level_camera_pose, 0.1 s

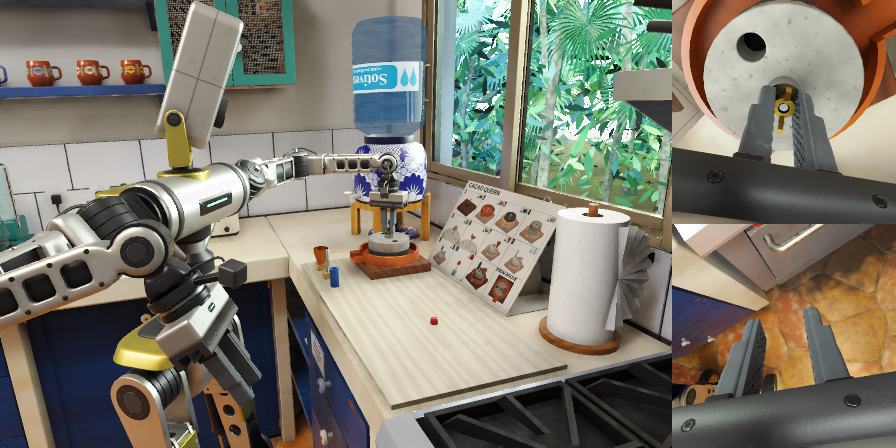R -124 335 483, 50 86 -3, -5 0 -100, 31. L 153 394 1355, 0 100 0, -88 0 47, 15. Base. Camera 531, -1 27 96, 100 4 0
R469584371550586497495500400031 L538599589500600500412500547015 B500500500

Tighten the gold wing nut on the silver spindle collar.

L538599589500600500437500577000
